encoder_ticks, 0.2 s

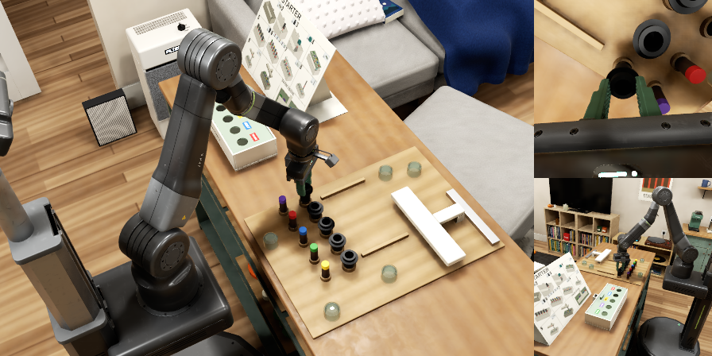R joints -24 43 98 0 39 75, 497 124 82, 0 0 -100, -78 -63 0, 31. Torso joints 506. Base. Camera 7 -916 1432, 23 62 -75, 90 -43 -8
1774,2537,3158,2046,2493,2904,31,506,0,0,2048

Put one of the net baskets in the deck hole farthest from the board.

1743,2501,3144,2046,2544,2935,1,506,0,0,2048
